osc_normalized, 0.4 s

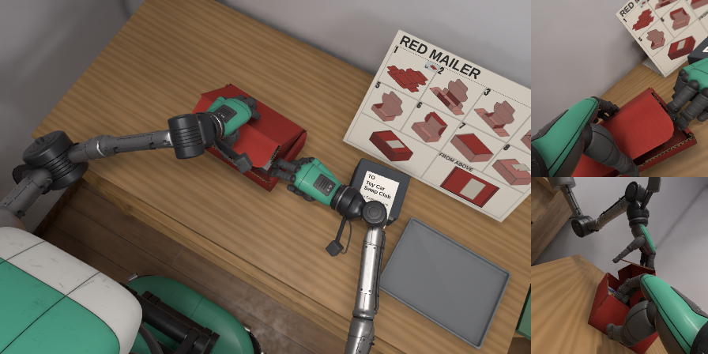R 539 -107 66, 7 64 -76, 6 76 65, 44, tips 15 17 124, 23 76 125, 6 77 125, -10 40 66, -22 39 60. L 557 15 146, 10 -1 -100, -99 7 -10, 96, tips 14 8 124, 22 -103 125, 5 -104 125, -12 -101 121, -28 -98 106. Base. Camera 234 -216 960, 30 16 -94, 49 -87 2

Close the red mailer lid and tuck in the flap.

[0.000, 0.000, 0.000, 0.000, 0.000, 0.000, 0.39, 0.000, 0.000, 0.000, 0.000, 0.000, 0.000, 0.000, 0.000, 0.000, 0.000, 0.000, 0.000, 0.000, 0.000, 0.000, 0.156, -0.001, -0.090, -0.001, 0.082, -0.004, -0.64, 0.010, -0.002, -0.002, 0.000, 0.000, 0.000, -0.006, -0.002, 0.003, 0.000, 0.000, 0.000, 0.000, 0.000, 0.000, 0.000, 0.000, 0.000]
